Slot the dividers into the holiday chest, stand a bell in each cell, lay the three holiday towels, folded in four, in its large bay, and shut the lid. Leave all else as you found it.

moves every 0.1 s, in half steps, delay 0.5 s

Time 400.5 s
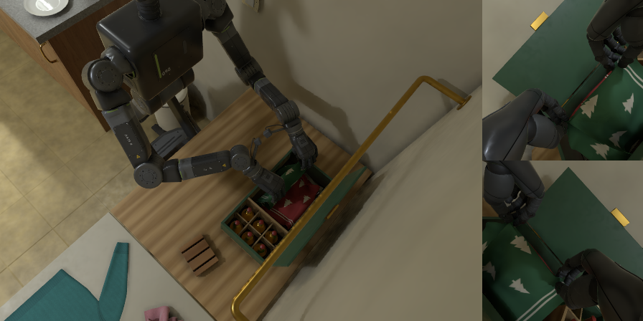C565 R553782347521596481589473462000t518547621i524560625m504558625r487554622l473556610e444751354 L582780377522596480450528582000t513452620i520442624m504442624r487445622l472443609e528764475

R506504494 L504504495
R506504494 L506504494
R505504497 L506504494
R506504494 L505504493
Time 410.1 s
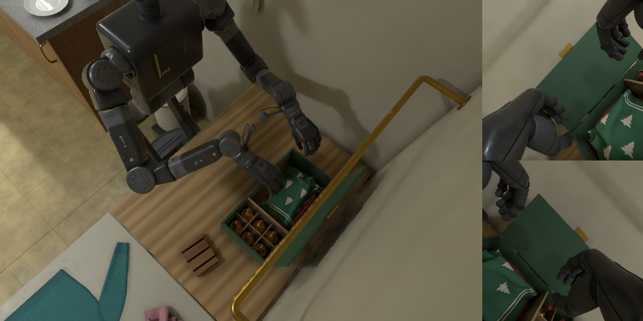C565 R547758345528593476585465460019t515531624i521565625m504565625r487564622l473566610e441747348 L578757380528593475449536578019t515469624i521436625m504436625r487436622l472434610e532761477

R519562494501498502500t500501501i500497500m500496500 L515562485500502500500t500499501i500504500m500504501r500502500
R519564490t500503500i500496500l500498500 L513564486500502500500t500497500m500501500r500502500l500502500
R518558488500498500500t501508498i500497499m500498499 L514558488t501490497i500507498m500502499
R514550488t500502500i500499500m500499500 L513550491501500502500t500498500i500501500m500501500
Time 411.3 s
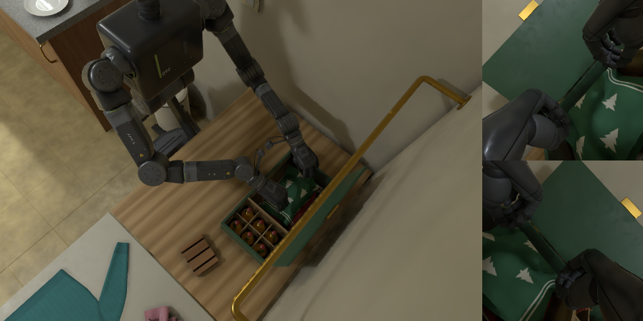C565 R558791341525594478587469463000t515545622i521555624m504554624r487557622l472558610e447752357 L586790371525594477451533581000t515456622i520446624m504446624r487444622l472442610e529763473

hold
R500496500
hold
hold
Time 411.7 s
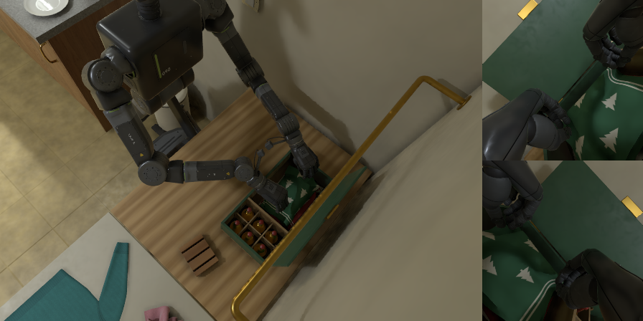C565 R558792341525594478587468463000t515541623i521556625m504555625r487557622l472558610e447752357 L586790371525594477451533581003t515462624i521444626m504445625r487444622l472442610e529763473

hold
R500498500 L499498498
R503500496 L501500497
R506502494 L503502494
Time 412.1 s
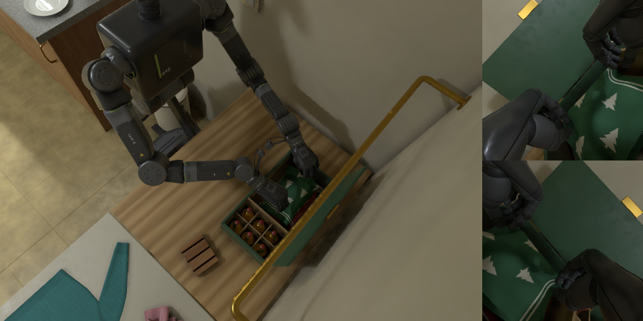C565 R558791341525594478587468463003t515538624i521556625m504556625r487557622l472558610e447752357 L586790371526594477451533581003t515462624i521444626m504445625r487444622l472442610e529763473

R506504494 L505504493
R506504494 L505504493502502499500
R505504493 L505502493
R506502494 L506502494
R506502494500498500500 L503502494
R508502493 L504504495
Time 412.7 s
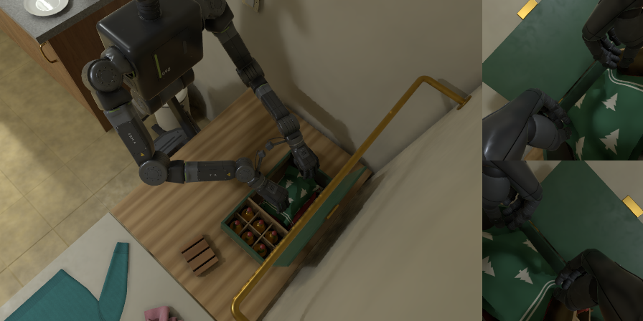C565 R559792340525594478587468463003t515538624i521556625m504556625r487557622l472558610e448751357 L587791370526594477451533581003t515462624i521444626m504445625r487444622l472442610e529762472

R508502493 L506502494
R506502494 L508502493
R505502493 L506502494
R505502493 L506502494
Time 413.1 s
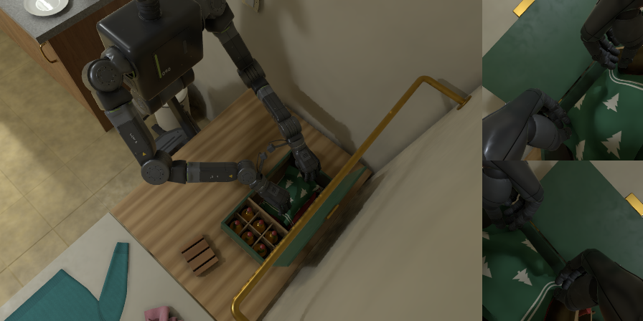C565 R561793339525594478587468463003t515538624i521556625m504556625r487557622l472558610e450750357 L588792369526594478452532581003t515462624i521444626m504445625r487444622l472442610e530761470

R506502494 L506502494
R506502494 L505500493
R506502494 L505502493
R506502494 L505500493
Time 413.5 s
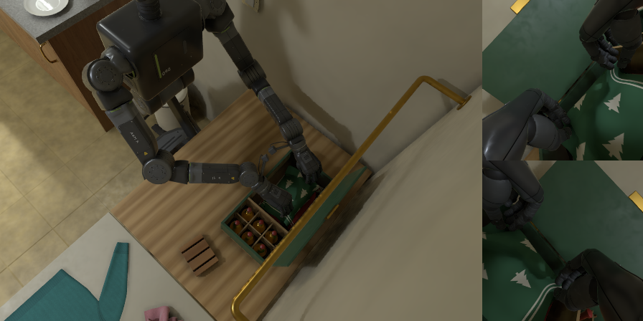C565 R563794337525594478588469464003t515538624i521556625m504556625r487557622l472558610e452750358 L590793367526594478452532581003t515462624i521444626m504445625r487444622l472442610e531760469

R506502494 L506502494
R506504494 L506502494
R505504493 L506504494
R506504494 L505504493
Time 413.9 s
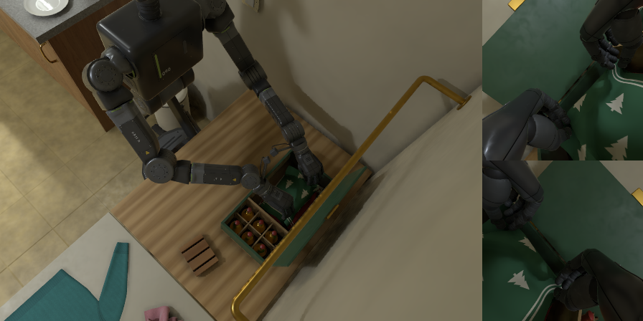C565 R564795336525594478588469464003t515538624i521556625m504556625r487557622l472558610e453749358 L592794366526594478452532581003t515462624i521444626m504445625r487444622l472442610e531759467

R506504494 L505504493
R506504494 L504504495
R505504493 L504506495
R503506494 L504506495
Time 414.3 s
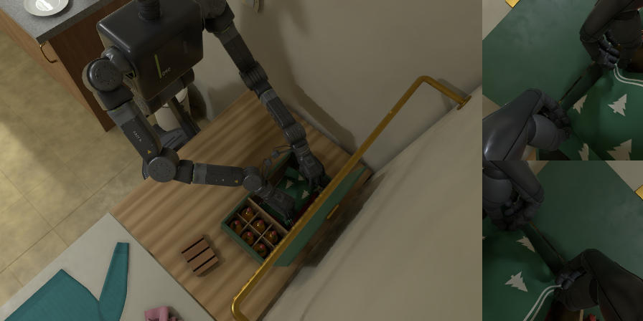C565 R566797334525594478588469464003t515538624i521556625m504556625r487557622l472558610e456748359 L593795364526594478452532581003t515462624i521444626m504445625r487444622l472442610e532758465

R504506495 L504506495
R504508498 L503506496
R504508498 L501508497
R501508497 L501508497
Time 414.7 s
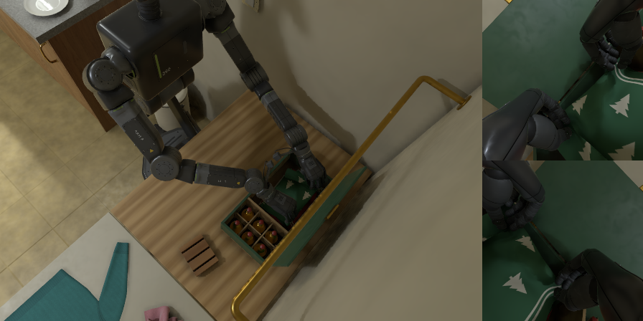C565 R568798333525594479588469464003t515538624i521556625m504556625r487557622l472558610e458747360 L595797363526594478452532581003t515462624i521444626m504445625r487444622l472442610e532756463

R500506496 L502508499
R501506497 L501506497
R504506498 L502506499
L501502497
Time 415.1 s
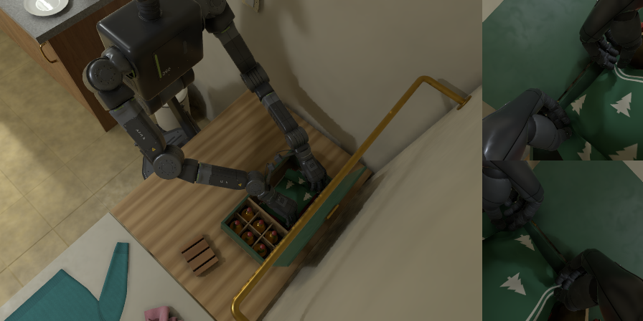C565 R569800332525594479588469464003t515538624i521556625m504556625r487557622l472558610e460746362 L596799362526594478452532581003t515462624i521444626m504445625r487444622l472442610e533756461

L500500500
hold
hold
hold
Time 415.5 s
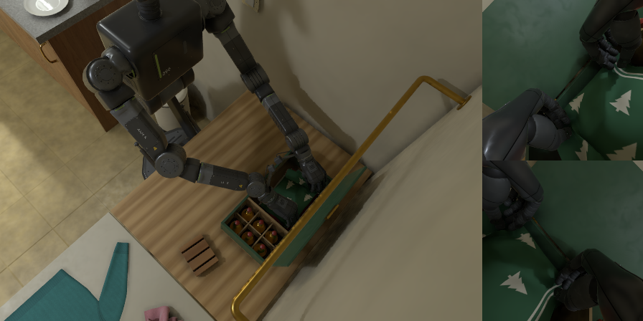C565 R570802331525594479588469464003t515538624i521556625m504556625r487557622l472558610e462745363 L596801361526594478452532581003t515462624i521444626m504445625r487444622l472442610e533755460

R493480504 L496478505
R487460509e478500476 L494458510
R478442514502502499500e468502467 L489438517498496501500
R476432518502504499500i500501500m500501500l500501500 L484428525498494501500t500501500i500499500m500499500r500499500l500499500
R476428520 L479424528498492501500e507508535
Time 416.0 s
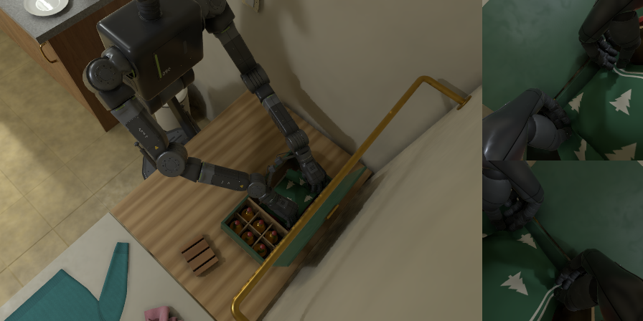C565 R570802331525594478588469464003t515538624i521556625m504556625r487557622l472558610e462745363 L597801361526594478452532581003t515462624i521444626m504445625r487444622l472442610e533755459

R480424518503504501500t500498500i500503500m500502500r500502500l500503500 L477426529498492501500t500502500i500498500m500497500r500498500l500497500e510504531
R481422515503504501500i500502500m500502500 L473432530497490504500r500498500
R483420514502506499500t500497500i500502500m500503500r500503500l500503500 L470436537496488505500t500503500i500497500m500497500r500497500l500497500
R481420510503506501500t500495500i500504500m500504500r500504500l500504500 L468438542497486504500t500504500i500496500m500496500r500496500l500496500
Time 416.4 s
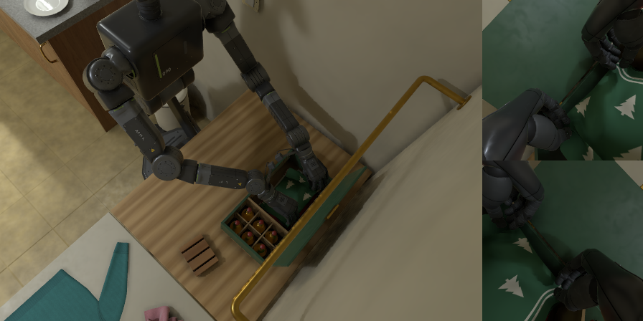C565 R567794333525594479587468463003t515538624i521556625m504556625r487557622l472558610e455746357 L595792363526594477450533580003t515462624i521444626m504444625r487444622l472442610e533757464

R482416510503508501500t500497500i500503500m500503500r500503500l500502500 L467438545497484504500t500503500i500497500m500498500r500497500l500498500
R486416508503508501500t500494500i500506500m500506500r500506500l500506500e508474482 L468440547496484505500t500506500i500494500m500494500r500494500l501495500
R486420508504508500500t500498500i500502500m500502500r500503500l500502500 L470444546496484505500t500503500i500497500m500498500r500498500l501498500
R486422503504508500500t500493500i500506500m500506500r500506500l500506500 L472448545496484505500t500507500i500494500m500493500r500494500l500494500
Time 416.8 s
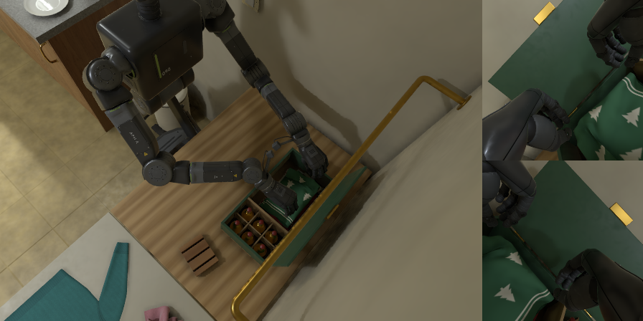C565 R563778336525595479586469460007t515536624i521558625m504558625r487558622l472561610e452745353 L591777370526594477444534576007t515464624i521442626m504442625r487442622l472439610e533759471

R488430502503508501500t500498500i500502500m500502500r500502500l500502500 L474456539497484504500t500502500i500498500m500498500r500498500l500498500
R492444502502506499500t500495500i500505500m500505500r500505500l500505500 L478466530499488503500t500505500i500495500m500495500r500495500l500495500
R494464501 L485476519499494503500
R496480500i500503500 L492486511498496501500
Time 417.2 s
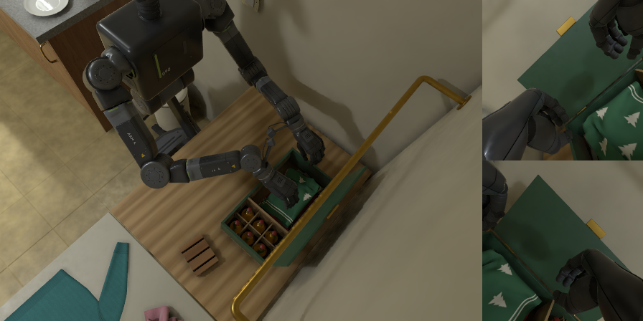C565 R560762338524595480583469454017t515531624i521563625m504563625r487563622l472566610e453740350 L584765379526594477435534568017t515469624i521437625m504437625r487436622l472435610e530762475

R497492499501500502500 L497496504500498500500
R498498501 L497498499
hold
hold
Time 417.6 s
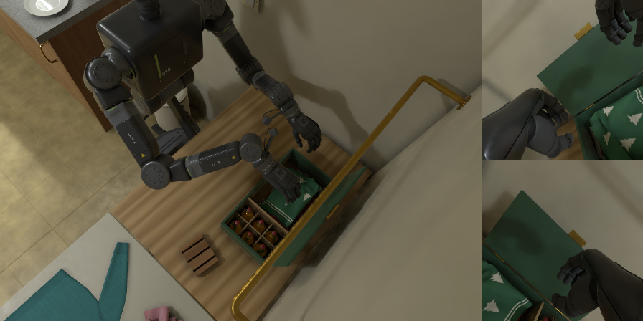C565 R558749339523595481581470450026t515527624i521567625m504567625r487568622l472570610e455737348 L580757387526594478428534561026t515474624i521432625m504432625r487432622l473430610e529763476

R506484499499502498500 L496490509498498501500
R513468495 L495484516498494501500
R521454493499502498500 L495476525498490501500
R527448490499502498500 L495472532497490504500
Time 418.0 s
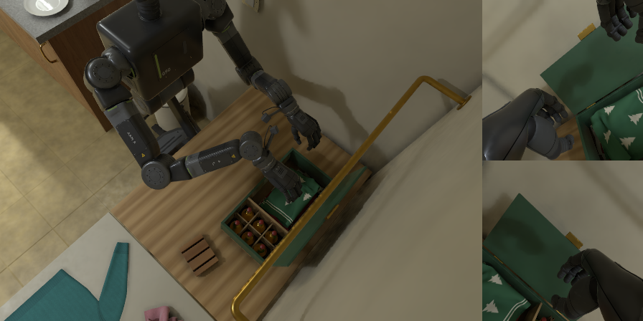C565 R558748339522596481581471449029t515525624i521569625m504569625r487570622l472572610e455736348 L580756388526594478427534560030t515475624i521431626m504431625r487430622l473429610e528763476

R532446487498504496500 L494470535497488504500
R534450486 L492470536497488504500
R534452484498502496500 L490468537496486502500
R537456480498502496500 L490466537496486502500
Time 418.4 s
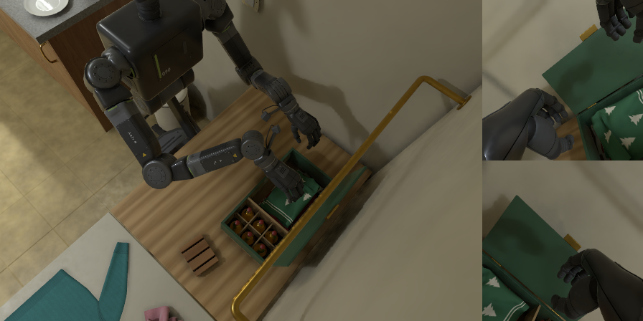C565 R560744338523595481580470449029t515525624i521569625m504569625r487570622l472572610e458733348 L579754390526594478426534558030t515476624i521431626m504431625r487430622l473429610e528764477

R539464476498504496500 L492466536497486504500
R539472472498504496500e530458513 L493466538496486505500
R542482468500502496500e528458514 L491468539496486505500
R544490467500502496500 L490470537497486504500
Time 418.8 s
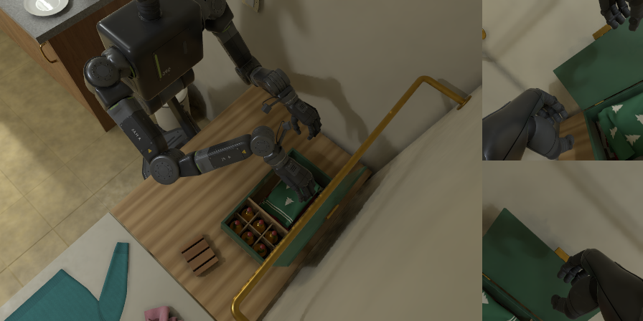C565 R567733335524595479579469447029t515525624i521569625m504569625r487570622l472572610e466725350 L578748397525594477420534550030t515476624i521431626m504431625r487430622l473429610e528764477

R541498471498502496500 L490472533498488501500
R537506476498502496500e526466522 L494474526498490501500
R526508481498502496500e519470515 L494482519499494503500
R517506486e513476511 L495486512499496503500
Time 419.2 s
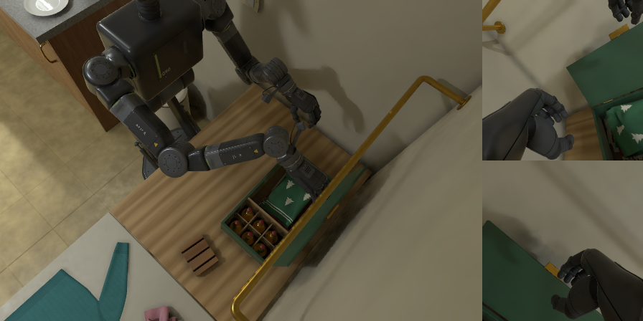C565 R576727329525594478577467446029t515525624i521569625m504569625r487570622l472572610e472717353 L577742405525594477415533540030t515476624i521431626m504431625r487430622l473429610e528763477

hold
R498500496
hold
hold
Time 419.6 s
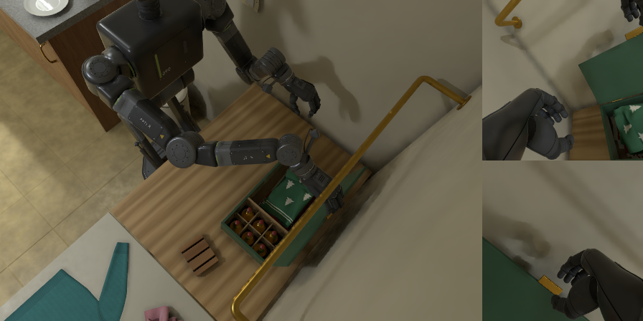C565 R585728323526594477576465445029t515525624i521569625m504569625r487570622l472572610e478709357 L576737412526594477411532533030t515476624i521431626m504431625r487430622l473429610e529763476

hold
hold
hold
hold
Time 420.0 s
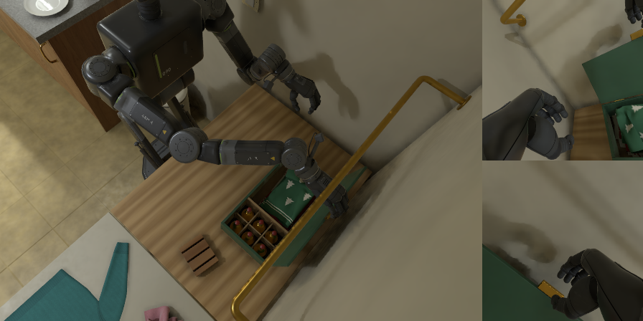C565 R587728322527593477576464445029t515525624i521569625m504569625r487570622l472572610e479708358 L576736413525594477410531531030t515476624i521431626m504431625r487430622l473429610e530762476

R496498500
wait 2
R497498499
R499502498
R501506497e504492503
R501508497e503490501
R502508495e502492504
R500510496e505496504
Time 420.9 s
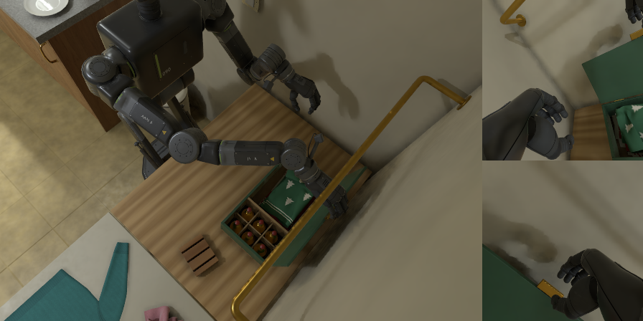C565 R586729322527593477575464445029t515525624i521569625m504569625r487570622l472572610e479708358 L576736413525594477410531532030t515476624i521431626m504431625r487430622l473429610e530762476

R500508496e505496504
R501508497e505492504
R501508497
R502506499
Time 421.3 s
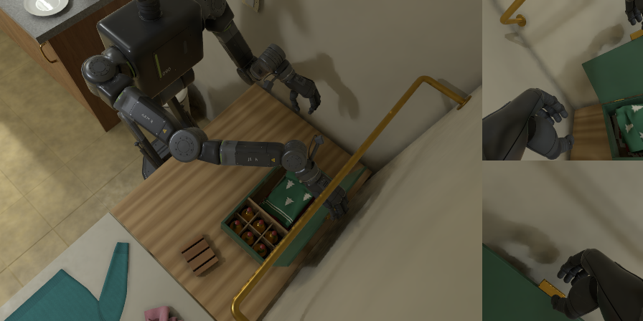C565 R587731321527593477575464445029t515525624i521569625m504569625r487570622l472572610e479707358 L576736413525594477410531532030t515476624i521431626m504431625r487430622l473429610e530762476

R501506497
R502506499
R499508498
R499508498e505492504
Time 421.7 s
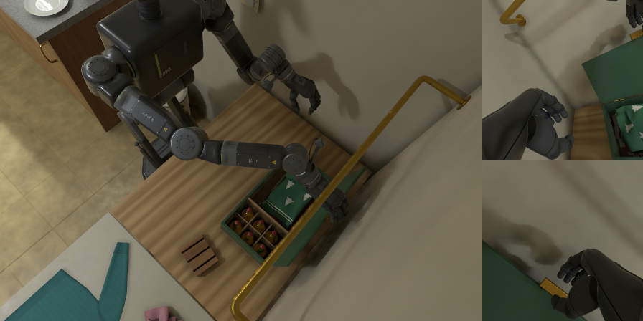C565 R588733320527593477575464445029t515525624i521569625m504569625r487570622l472572610e480706359 L576736413525594478410531532030t515476624i521431626m504431625r487430622l473429610e530762476

R498510496e504490503
R500506496
R499508498
R499506498
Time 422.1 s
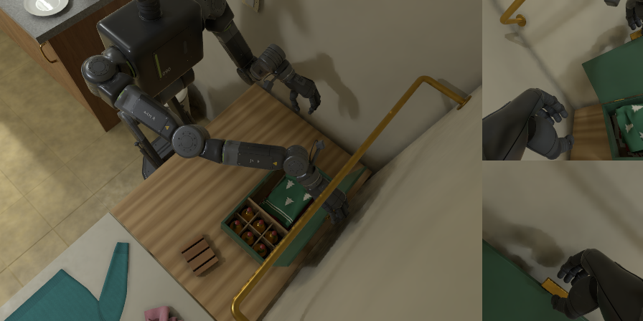C565 R589735320527593477576464445029t515525624i521569625m504569625r487570622l472572610e481706360 L576736413525594478410531532030t515476624i521431626m504431625r487430622l473429610e530762476

hold
hold
hold
R496498500
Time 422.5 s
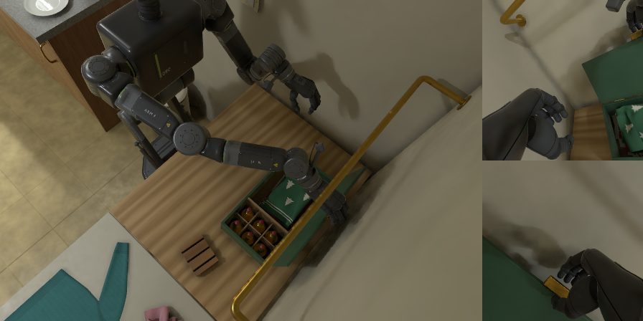C565 R590737319527593477575464445029t515525624i521569625m504569625r487570622l472572610e482704361 L576736413525594478410531532030t515476624i521431626m504431625r487430622l473429610e530762476

hold
Rt500503500i500498500m500497500r500497500l500497500
Rt500505500i500496500m500495500r500495500l500495500
Ri500496500r500495500l500495500
Rt500505500i500496500m500495500r500494500l501494500
Rt500504500i500495500m500495500r500494500l501494500
Rt500504500m500495500r500494500l500494500
Rt500499500i500495500m500495500r500494500l500494499
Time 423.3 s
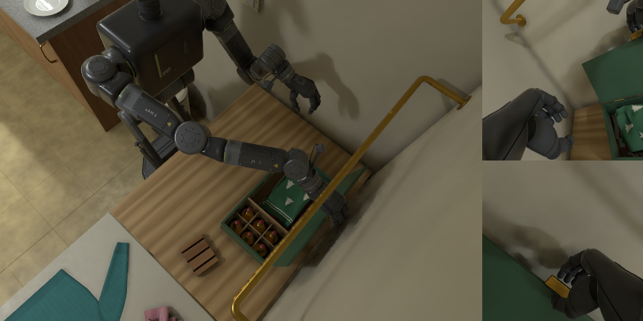C565 R590738319527593477575464445027t515526624i521568625m504568625r487569622l472570610e482704362 L576736413525594478410531532030t515476624i521431626m504431625r487430622l473429610e530762476

Ri500495500m500495500r500494500l500494499
Ri500495500m500495500r500494500l500494500
Ri500495500m500495500r500494500
Ri500495500m500495500l500497500
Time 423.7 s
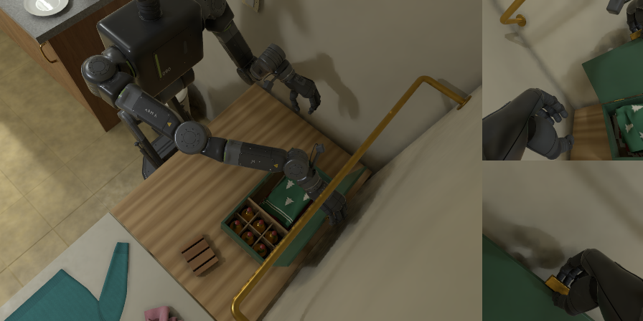C565 R590738319527593477575464445017t515531625i521563625m504561625r487561622l473563610e482704362 L576736413525594477410531532030t515476624i521431626m504431625r487430622l473429610e530762476

Ri500495500m500496500r500498499
Rt501504499i500499499m500500499r500498499l500497500
Rt501511498i499497498m500499499r501498499
Rt502516496i499495497m500498498
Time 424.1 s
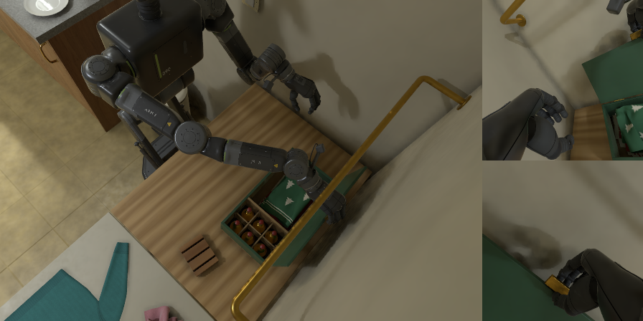C565 R590738319527593477575464445012t515529625i521557625m504555625r487554622l472556609e482704362 L576736413525594478410531532030t515476624i521431626m504431625r487430622l473429610e530762476

Rt501516496i499494498r501497499
Ri500492498m501495498l500498500
Ri500491497r500496498
Rm501494498r500495498
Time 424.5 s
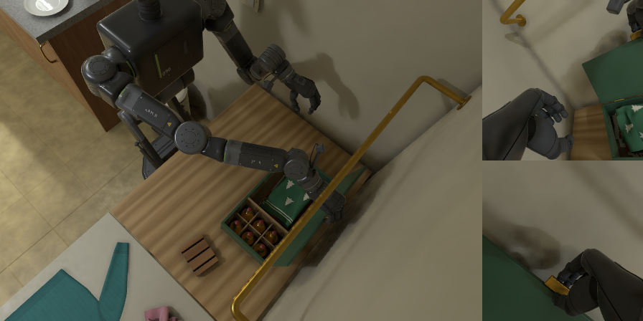C565 R590738319527593477576464445009t515530624i521554625m504552625r487552622l472552609e482704362 L576736413525594478410531532030t515476624i521431626m504431625r487430622l473429610e530762476

hold
R493496504499500498500
R485494510497500495500e479514466
R475494516494500494500
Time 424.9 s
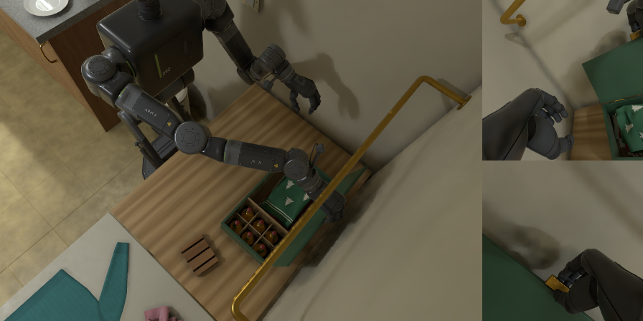C565 R590738319527594477576465445004t515535624i521554625m504552625r487553622l472550609e482704362 L576736413525594477410531532030t515476624i521431626m504431625r487430622l473429610e530762476

R467494523493500492500
R462496527493500492500
R462498527493500492500
R463500529496500493500
R465500528496500493500
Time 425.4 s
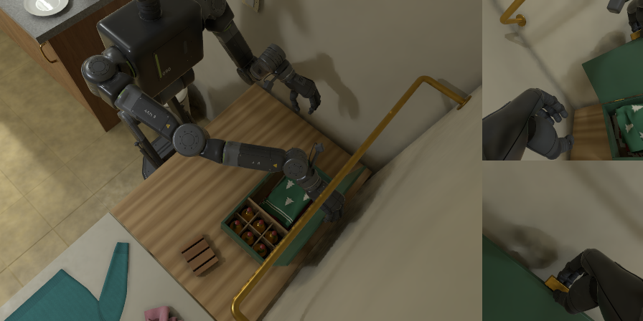C565 R588738320528593476575463445003t515534624i521553625m505552626r487552622l472549609e478707356 L576736413525594477410531532030t515476624i521431626m504431625r487430622l473429610e530762476

R465502528494500494500
R465502528494500494500e472518481
R467504527494500494500e475516484
R467504527493500492500e474518485 L496498502
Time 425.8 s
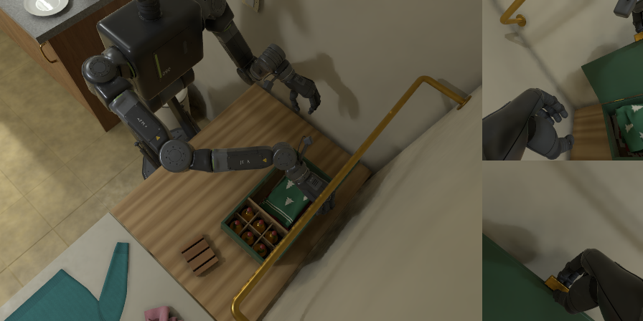C565 R582737326533590472573456448003t515534624i521553625m505551625r487551622l472549609e469713348 L576736413525594477410531532030t515476624i521431626m504431625r487430622l473429610e530762476

R465506528493500492500
R465508528496500493500
R465508528494500494500
R467510527494500494500
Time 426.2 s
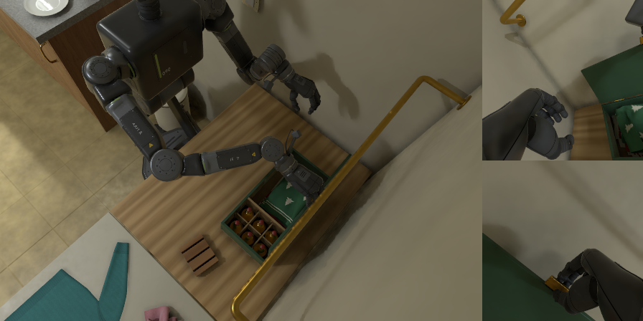C565 R575738332538587468571451449003t515534624i521552625m505551625r487551622l472549609e463718344 L576736413525594477410531532030t515476624i521431626m504431625r487430622l473429610e530762476

R467512527493500492500t500513496i499495498
R469512526493500492500
R469514526494502494500e483518498
R469516526494502494500
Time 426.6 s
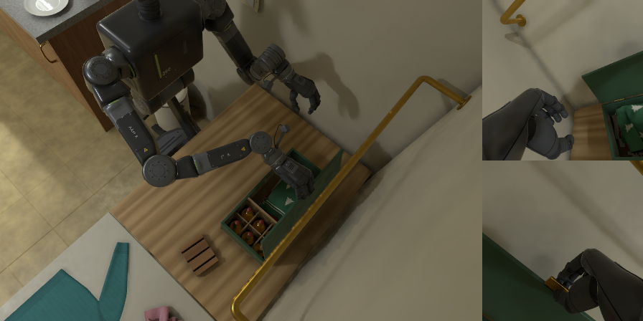C565 R569739337542584465568445451002t515534624i521551625m505550625r487550621l472549609e457723342 L576736413525594477410531532030t515476624i521431626m504431625r487430622l473429610e530762476

R469518526494500494500
R470518525494500494500
R469518523496500493500
R471518522496500493500
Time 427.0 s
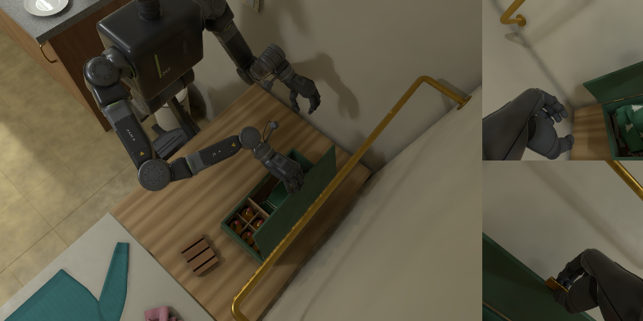C565 R563742343546580461565440454002t515534624i521551625m505550625r487550621l472549609e453728341 L576736413525594478410531532030t515476624i521431626m504431625r487430622l473429610e530762476

R477514517494500494500
R484510513
R489506508
hold
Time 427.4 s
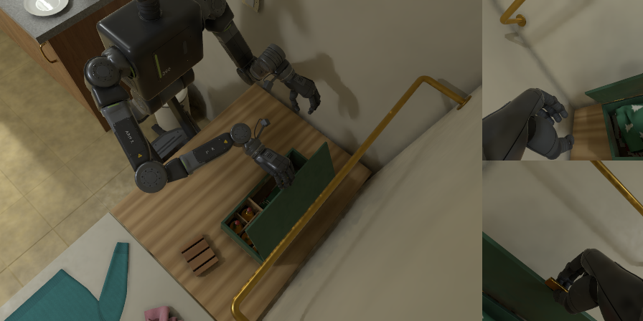C565 R557747348549576457562435457002t515534624i521551625m505550625r487550621l472549609e449733342 L576736413525594478410531532030t515476624i521431626m504431625r487430622l473429610e530762476

hold
hold
R490500507498500496500e497500499
R483508514497500495500e491506500
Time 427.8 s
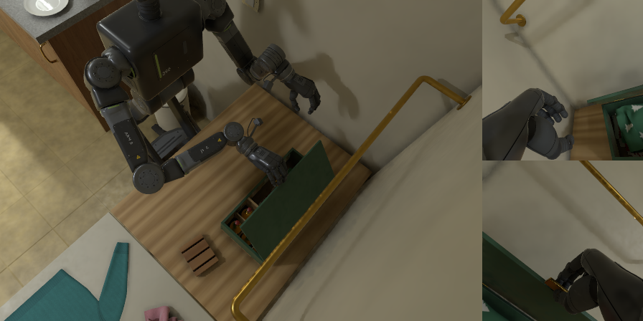C565 R553750351552573455560432458002t515534624i521551625m505550625r487550621l472549609e446736342 L576736413525594478410531532030t515476624i521431626m504431625r487430622l473429610e530762476

R476516518494500494500
R473520521494500494500
R471524522493500492500
R473524521493500492500
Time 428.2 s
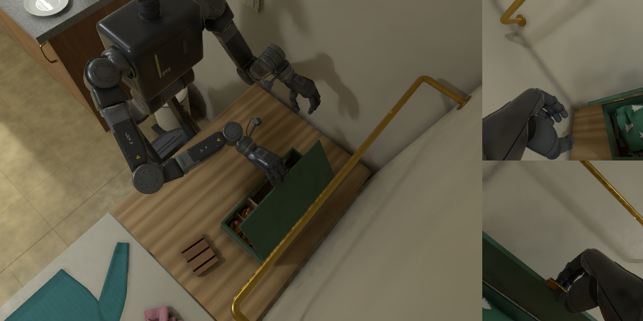C565 R553751351552572455560431459002t515534624i521551625m505550625r487549621l472549609e446736342 L576736413525594478410531532030t515476624i521431626m504431625r487430622l473429610e530762476

R473528521494500494500
R474530519494500494500
R476534518493500492500e487520509
R476536518493500492500e488520511
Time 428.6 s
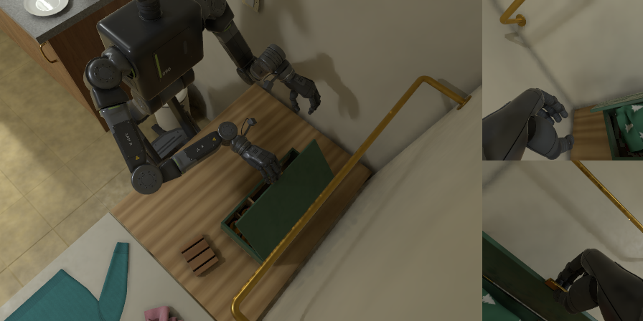C565 R549756355556568452556427462002t515534624i521552625m505551625r487549621l472549609e443740344 L576736413525594478410531532030t515476624i521431626m504431625r487430622l473429610e530762476

R476536515493500492500t499513496m500495497r501500500e489520513
R480536513496500493500e490520515
R482538512496502493500e492520515
R482538512494502494500
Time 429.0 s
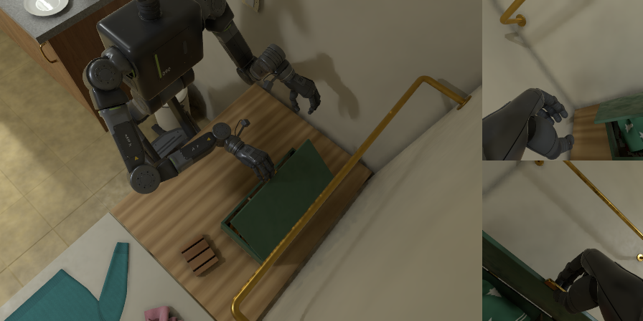C565 R544762358559563450553423465002t515534624i521552625m505551625r487549621l472549609e440745346 L576736413525594478410531532030t515476624i521431626m504431625r487430622l473429610e530762476

R483540511494500494500
R485540510494500494500
R487540509494500494500
R489538508493500492500
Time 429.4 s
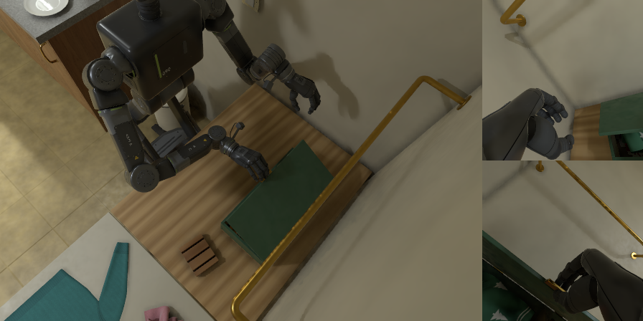C565 R541770361562558447548418468002t515534624i521552625m504550625r488549621l472549609e438749349 L576736413525594478410531532030t515476624i521431626m504431625r487430622l473429610e530762476

R489536508494500494500
R490532507494500494500
R493524504t500514495i500496499m500497498e506506511
R495514503499500498500
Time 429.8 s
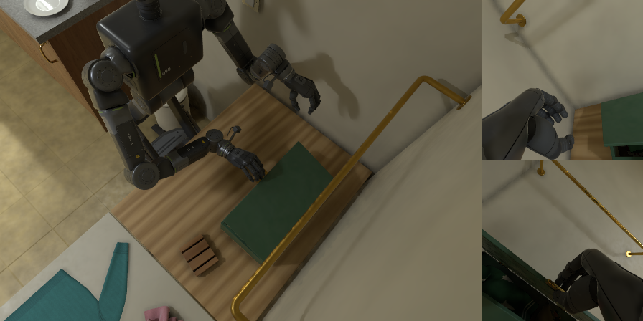C565 R539779363565552445544415472002t515534624i521551625m504550625r488549621l472549609e436753353 L576736413525594478410531532030t515476624i521431626m504431625r487430622l473429610e530762476

R496504502
R496500502500500500500
hold
hold
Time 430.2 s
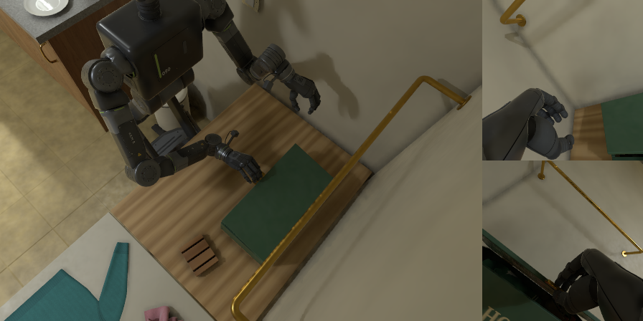C565 R538786364567547443541412475003t515534624i521551625m504550624r488549621l472549609e436756356 L576736413525594478410531532030t515476624i521431626m504431625r487430622l473429610e530762476

R496498502
R496500502
R496504502
R495506503
R495506503499500498500
